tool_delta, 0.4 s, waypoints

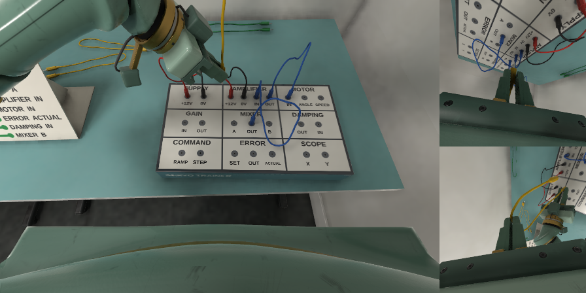R 36 -32 269, -21 73 65, 22 68 -69, 2. L -2 276 276, 57 79 20, -33 0 95, 10. Base. Head 0 66. Camera 502, 0 91 40, 100 0 0

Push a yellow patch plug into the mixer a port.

R525527514504482471498 L499486519500499500490 B500500500
